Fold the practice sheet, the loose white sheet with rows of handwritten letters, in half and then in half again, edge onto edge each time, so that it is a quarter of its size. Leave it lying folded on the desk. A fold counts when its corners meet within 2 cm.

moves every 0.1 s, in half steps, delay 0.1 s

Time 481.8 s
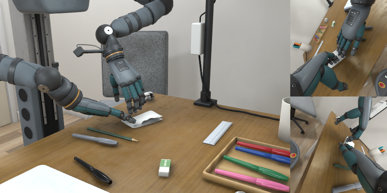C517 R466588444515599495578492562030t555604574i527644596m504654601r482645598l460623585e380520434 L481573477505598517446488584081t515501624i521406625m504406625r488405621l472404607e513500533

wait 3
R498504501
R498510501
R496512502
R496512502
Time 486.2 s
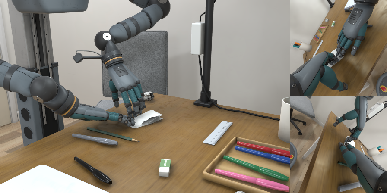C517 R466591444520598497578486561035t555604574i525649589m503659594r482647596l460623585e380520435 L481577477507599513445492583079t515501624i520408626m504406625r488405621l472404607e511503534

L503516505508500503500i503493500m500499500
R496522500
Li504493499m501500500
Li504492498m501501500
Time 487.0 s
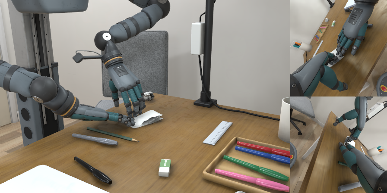C517 R466591444520598498578486561035t555604574i525649589m503659594r482647595l460623585e380520435 L481577477507599513445492583080t515501624i521407626m504405625r488405621l472404607e511503534

L508516507i503492499
L511514508m499500500
L511514508i502492499
L511516508i501492499
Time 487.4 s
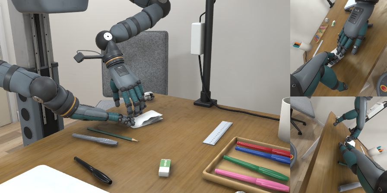C517 R466591444520598498578486561035t555604574i525649589m503659594r482647595l460623585e380520435 L481577477506599513446492584081t515501624i523406625m504405625r488405621l472404607e512503535

L513516509i500492499
L513516509i499492499
L514516511
L516516510i497493499
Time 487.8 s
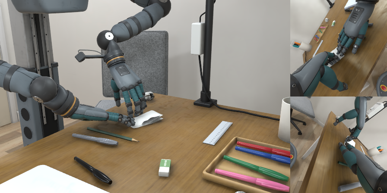C517 R466591444520598497578486561035t555604574i525649589m503659594r482647595l460623585e380521435 L482577478506599513446492584081t515501624i524405625m504405625r488405621l472404607e512503536

L518516509
L519518511i496494499
Li495495499
R491522500 L519516513
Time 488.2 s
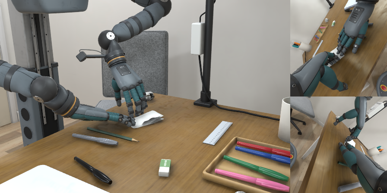C517 R466591444520598497578486561036t555604574i525650589m502660594r482647595l460623585e380521435 L482577478506599513447492585082t515501624i524404625m504405625r488405621l472404607e512502537

L519516513i494497499
L519518513
R491522500 L520518515i493499499
L523518516
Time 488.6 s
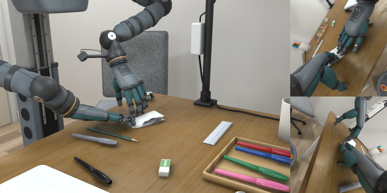C517 R466591444520598497578486561036t555604574i525650588m502660593r481647595l460623585e380521435 L483577479505599513448492585082t515501624i524402625m504405625r488405621l472404607e513502537

Li493501500
L523518516i493502500
Li492503501
R491522500 L521518517i492504501
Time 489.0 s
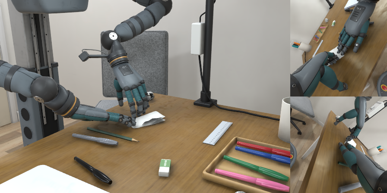C517 R466591444520598497578486561036t555604574i525650588m502660593r481648594l460623585e380521436 L484577479505599512448492585083t515501624i523401624m504405625r488405621l472404607e513501539

L522520518i492505501
R490522498 L524520518i492506500
L525520519i492507500
L525520519i492507500
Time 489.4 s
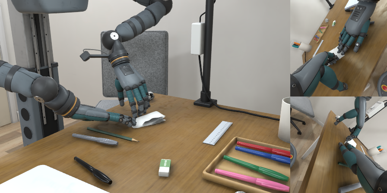C517 R466592444520598497578486560036t555604574i525650588m501660592r481648594l460623585e381521436 L484577479505599512449493586083t515501624i522401625m504405625r488405621l472404607e514501539

R488524497 L525520521i492508501
R488524497 L525520521i492509501
R488522497 L526520523
R488522497 L526522523i491510501
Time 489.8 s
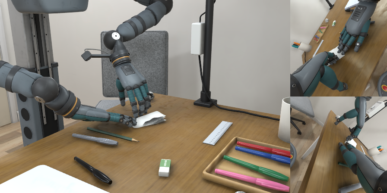C517 R467592444520598497578486560037t555604574i525651587m502661591r481649593l460623585e381521436 L485577480505599511449493586083t515501624i522402625m504405625r488405621l472404607e514501540

L523520520i492511501
L525520521
L526522523i493512501
R488524497 L521522521
